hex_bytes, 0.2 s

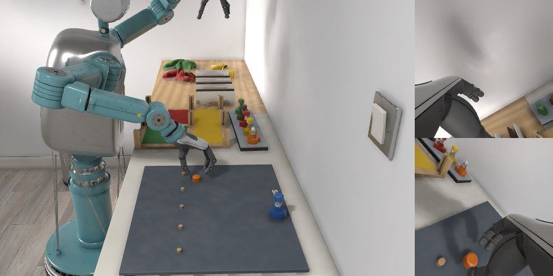R -34 603 1114, 4 100 1, 97 -4 23, 41, tips 15 19 124, 22 75 126, 4 75 125. L 24 238 1756, 0 100 0, -97 0 -25, 96, tips 15 12 123, 21 -106 124, 4 -106 125. Base. Camera 652, 0 41 91, 100 0 0

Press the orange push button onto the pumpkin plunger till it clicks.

80280181780080080092A800800800800800800800800800800800800800800800000800800800800800800800800800800800800
